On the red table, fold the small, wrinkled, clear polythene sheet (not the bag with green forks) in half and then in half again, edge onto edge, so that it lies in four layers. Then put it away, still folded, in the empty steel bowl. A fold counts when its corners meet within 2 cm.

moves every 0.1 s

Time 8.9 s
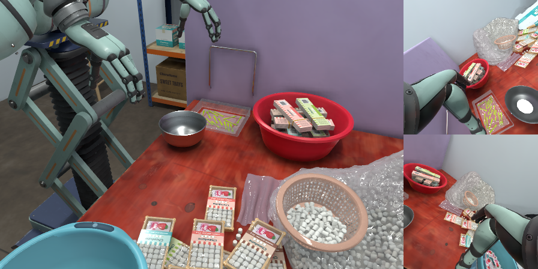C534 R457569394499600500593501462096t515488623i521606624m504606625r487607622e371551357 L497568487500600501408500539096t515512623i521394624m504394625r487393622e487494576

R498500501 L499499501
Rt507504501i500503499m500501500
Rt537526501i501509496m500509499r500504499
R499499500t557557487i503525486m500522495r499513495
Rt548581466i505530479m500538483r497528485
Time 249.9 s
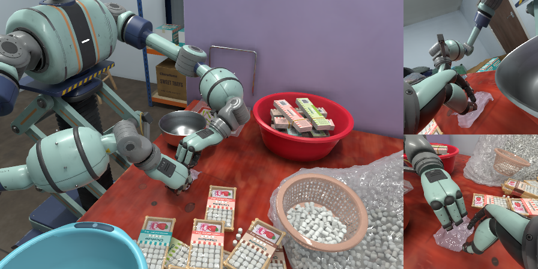C534 R482640402491588546592525470019t514523626i521572626m507544570r490541562e383603363 L488639414466591475573542553000t515464625i521452621m506456574r490459566e489594508

Ri498506500 L498499508500502500500
Ri499507499 L497498508500502500500
Ri499507499 L498498508500503500500
Ri500507499 L498499507
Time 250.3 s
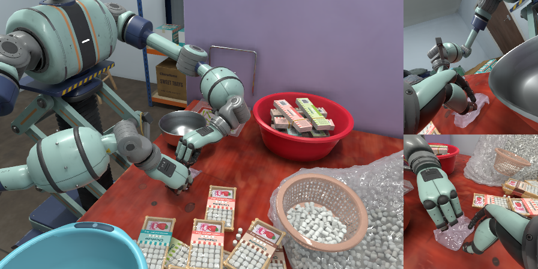C534 R482640402491588546592525471020t514523626i520573624m507544570r490541562e383603363 L488638416465591476575543550000t515464625i521452621m506456574r490459566e489594510

Ri501506501 L497499507501502500500
Ri501505502 L498499508501503500500
Ri501500502 L498498507500503499500
Ri500498502 L498498507500502499500
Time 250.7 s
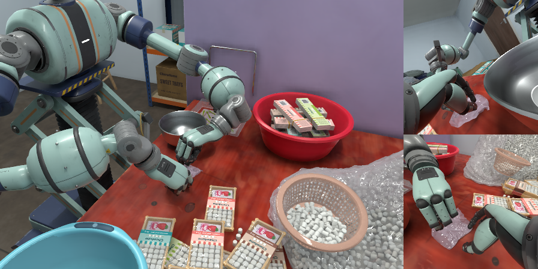C534 R482640402491588546592525470020t514523626i521573625m507544570r490541562e383603363 L487638419464591478577542548000t515464625i521452621m506456574r490459566e490594511

L498499508500502500500
Ri499500501 L498499507500502500500
Ri498502501 L497499505500502500500
Ri497504500
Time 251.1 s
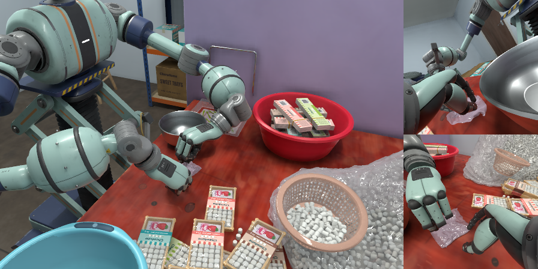C534 R482640402491588546592525470019t514523626i521571626m507544570r490541562e383603363 L487638421464591479579542545000t515464625i521452621m506456574r490459566e490594512

Ri497505499
Ri498507498
Ri499507498
Ri500507500
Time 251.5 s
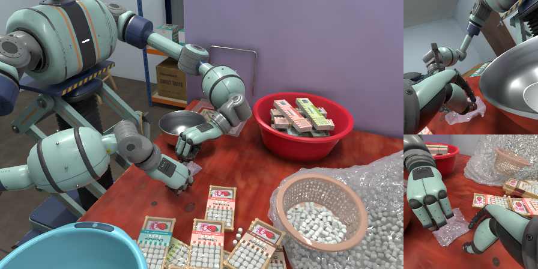C534 R482641402491588547592525471020t514523626i520573624m507544570r490541562e383603363 L487638421464591479579542545000t515464625i521452621m506456574r490459566e490594512

Ri502506502
R497499499i502499502
R496494498i502495502 L499499501
R495490500501502500500i501493501
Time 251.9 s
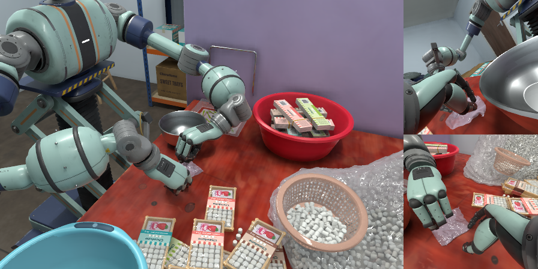C534 R481640402490588546592526470020t514523626i522572625m507544570r490541562e383603362 L487638421464591479579542545000t515464625i521452621m506456574r490459566e490594512

R493488503501504499500i500498501
R491492506501508499500i499502500
R491496509501512499500i499504500
R491498511501514498500
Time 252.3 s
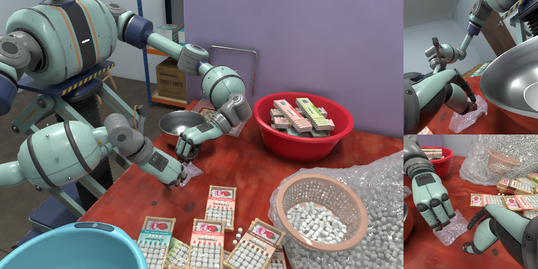C534 R479637403495587548589526463019t514523626i522571626m507544570r490541562e380602361 L487638421464591479579542545000t515464625i521452621m506456574r490459566e490594512

R491498512501515497500
R490499512501515498500
R490499512502514498500
R491499512502514498500
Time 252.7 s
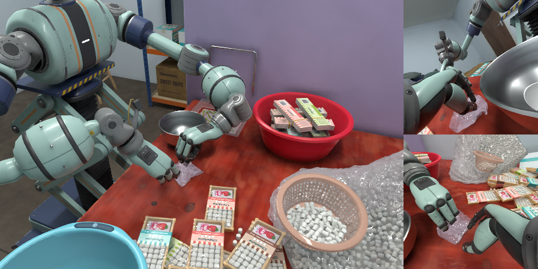C534 R476636409510586550578524443020t514523626i521572626m507544570r490541562e376603362 L487638421464591479579542545000t515464625i521452621m506456574r490459566e490594512

R491499512501514498500
R491499513501514498500
R492499513501514498500
R494499509501510498500
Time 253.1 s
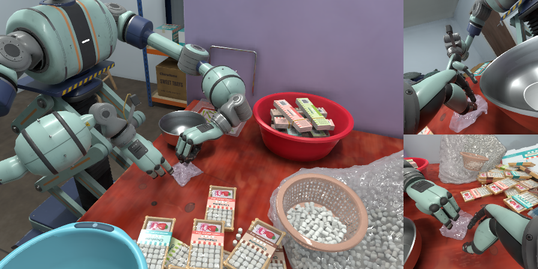C534 R473636414523585548565523428020t514523626i521572626m507544570r490541562e376607364 L487638421464591479579542545000t515464625i521452621m506456574r490459566e490594512

hold
R498500501500501500500
R499500500
hold
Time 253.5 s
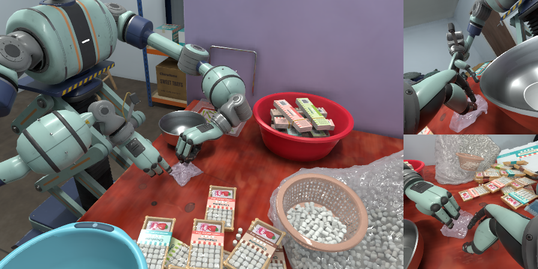C534 R472636415526584547562523425020t514523626i521572626m507544570r490541562e377608364 L487638421464591479579542545000t515464625i521452621m506456574r490459566e490594512

R502500504
R506501508500500499500
R507504508
R504506505
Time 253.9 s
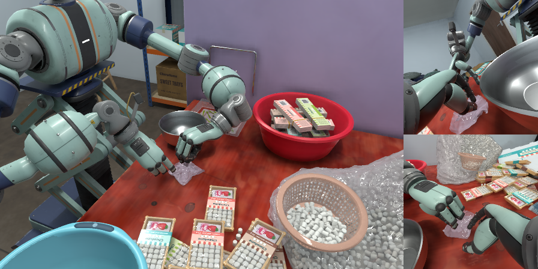C534 R475637418526584547563522425020t514523626i521572626m507544570r490541562e380611366 L487638421464591479579542545000t515464625i521452621m506456574r490459566e490594512

R501507503
R500508502
R500506501
hold
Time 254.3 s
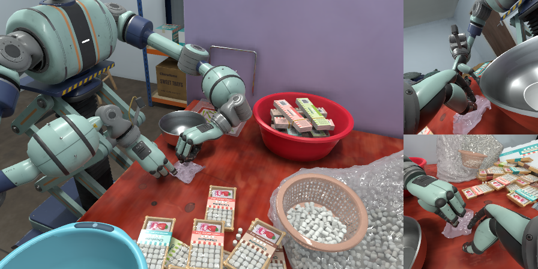C534 R475640418526584547563522425020t514523626i521572626m507544570r490541562e380612367 L487638421464591479579542545000t515464625i521452621m506456574r490459566e490594512

hold
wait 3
R499501501
R499503501
R499504501
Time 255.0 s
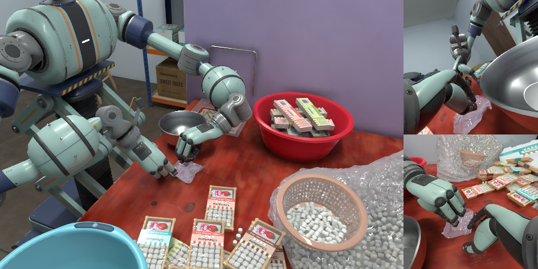C534 R475641418527584547563522425020t514523626i522572626m507544570r490541562e380613367 L487638421464591479579542545000t515464625i521452621m506456574r490459566e490594512

R498506500i499501499
R498506501500500500500
R498505501i498503500
Ri497504501
Ri496505502
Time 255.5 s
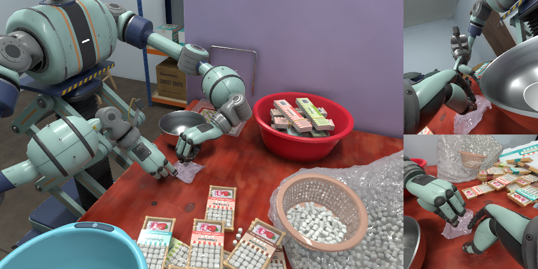C534 R476641418528584547563521425019t514523626i521572625m507544570r490541562e379613367 L487638421464591479579542545000t515464625i521452621m506456574r490459566e490594512

Ri496504502
hold
Ri499506501
Ri500507500 L499499502
Ri502508500 L500499504500501500500
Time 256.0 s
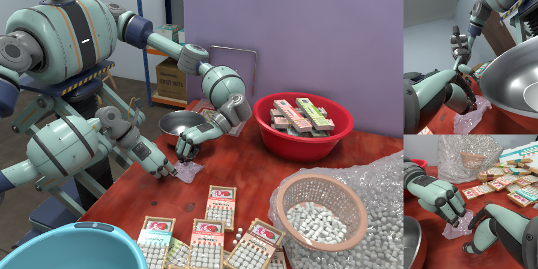C534 R476641418528584547563520425019t514523626i520571626m507544570r490541562e379613367 L487638421464591479579542545000t515464625i521452621m506456574r490459566e490594512

Ri503508500 L501499505500502500500
Ri502508500 L501499505500502500500
Ri501509500 L501499504500502500500
Ri499509501 L502499505500502500500
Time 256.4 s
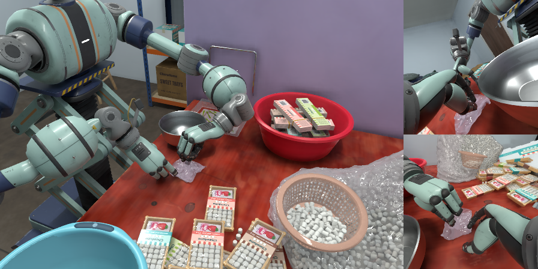C534 R475641418528584547563521425020t514523626i523573624m507544570r490541562e379613367 L488638423463591480580542543000t515464625i521452621m506456574r490459566e490594511

Ri497506502 L502499505500502500500
Ri495502502 L501499505500502500500
Ri495500501 L501499505501502500500
Ri495502501 L501499505501502500500
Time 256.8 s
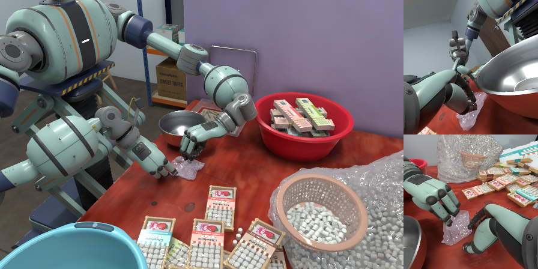C534 R476641418528584547563520425019t514523625i520572625m507544570r490541562e379613367 L490638424462590481581543541000t515464625i521452621m506456574r490459566e490593510

Ri497503501 L500499505500502499500
Ri499504501 L500499505500502499500
Ri501506501 L500499505
Ri503507500 L499499503500501500500
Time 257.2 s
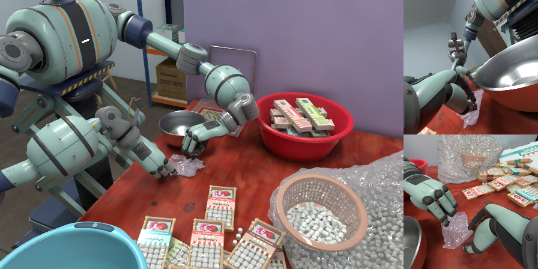C534 R476641418528584547563520425019t514523625i520571626m507544570r490541562e379613367 L491638426462591482582542538000t515464625i521452621m506456574r490459566e489593509

Ri504508499
hold
Ri502509500
Ri499509502
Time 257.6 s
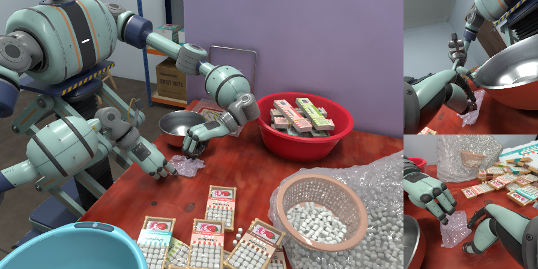C534 R475641418528584547563521425020t514523626i523573624m507544570r490541562e379613367 L492638426462591482582542538000t515464625i521452621m506456574r490459566e489593509

Ri496505502
Ri495501502 L498499501500499500500
Ri495500501 L500499498500496500500
Ri495500501 L502499494500494500500
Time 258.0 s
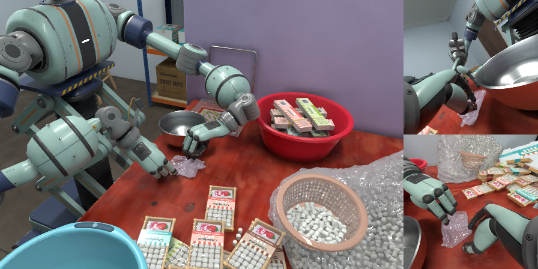C534 R476641418528584547563520425019t514523625i520572625m507544570r490541562e379613367 L492638425462591481581542540000t515464625i521452621m506456574r490459566e489593509

L504499492500493500500
Ri498503501 L503499491500493500500
Ri501504500 L502499491500492500500
Ri503506500 L501499491500492499500
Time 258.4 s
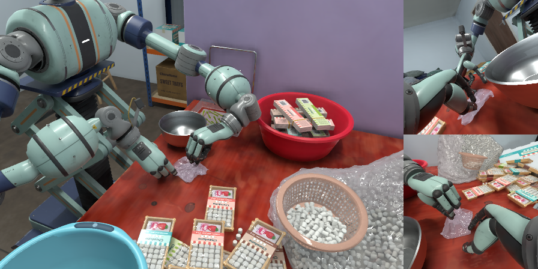C534 R476641418528584547563520425019t514523626i520571626m507544570r490541562e379613367 L495638420464590478577543548000t515464625i521452621m506456574r490459566e488593507

Ri504507499 L501499490500491499500
Ri504508499 L500499490500491500500
Ri502508500 L500499490500491500500
Ri499508502 L500498491500492500500e495497489
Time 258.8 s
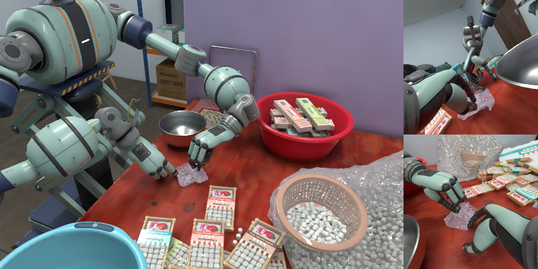C534 R475641418528584547563521425020t514523626i524573624m507544570r490541562e379613367 L496638415467591473570542558000t515464625i521452621m506456574r490459566e488593507

Ri496502502 L499498496
Ri495498501 L498498500
Ri495497501
Ri495496501
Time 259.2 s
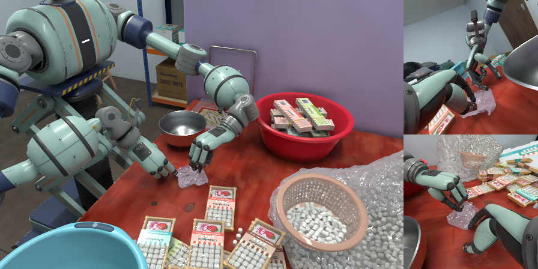C534 R476641418528584547563520425019t514523626i520571625m507544570r490541562e379613367 L497638413468591472568542560000t515464625i521452621m506456574r490459566e489592507

R497504501i496498501
R495500500i498501501
R494496499i501505500
R495492496499501501500i505508499
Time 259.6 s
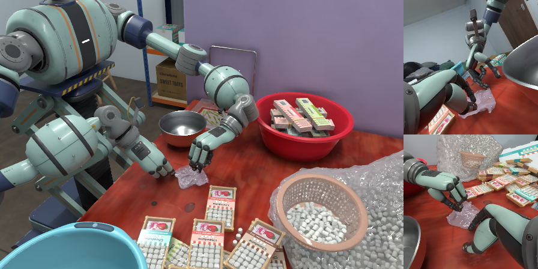C534 R475640418527584547563521425019t514523626i518571626m507544570r490541562e379612366 L497638413468591472568542560000t515464625i521452621m506456574r490459566e489592507

R496490493498502500500i506506499 L496499502
R496492488496504499500i502500500 L493499501
R496495484495506499500i499497500 L489499498500501499500
R496497482494507499500 L488499497
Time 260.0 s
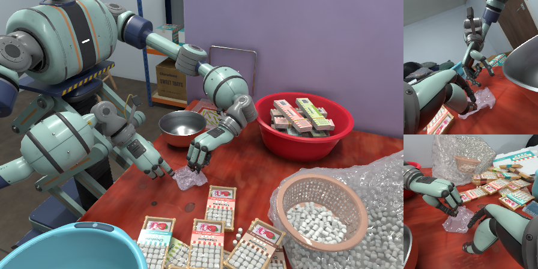C534 R474637414530586542560518422021t514523626i523575626m507544570r490541562e377610365 L496638412468591472568542560000t515464625i521452621m506456574r490459566e488593507

R496497482494507498500 L488498497500502500500
R496497483494507498500 L489499498
R496497484495507499500 L489498498500501500500
R497498491497504499500
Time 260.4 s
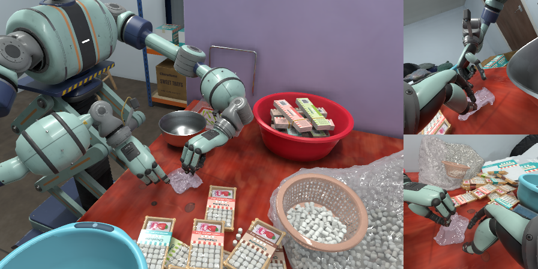C534 R473636404536588530550509414020t514523626i521573625m507544570r490541562e375609364 L491638410467591473569542558000t515464625i521452621m506456574r490459566e487593506

hold
hold
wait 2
R499499500
L497498503
